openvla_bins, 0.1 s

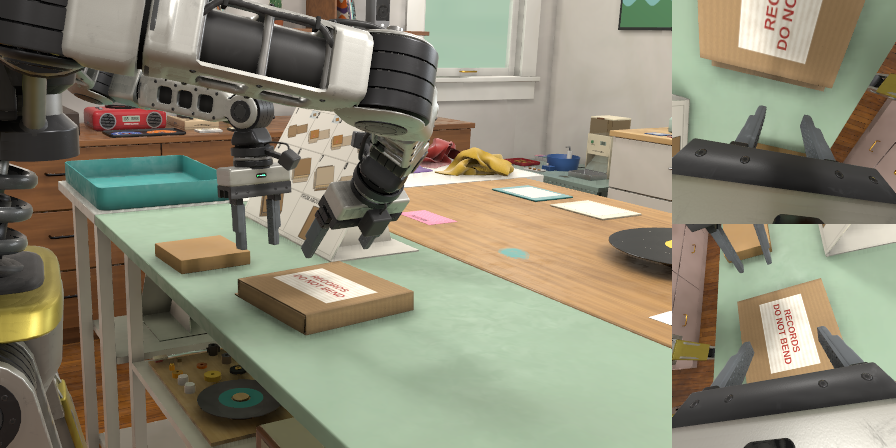R 3 29 1159, -37 61 70, 84 -11 54, 90. L -128 25 1296, 4 99 16, -82 13 -56, 49. Base. Camera 402, 2 -97 -23

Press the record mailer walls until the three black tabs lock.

130 125 125 128 128 128 208 126 124 128 128 128 128 114 128 128 128
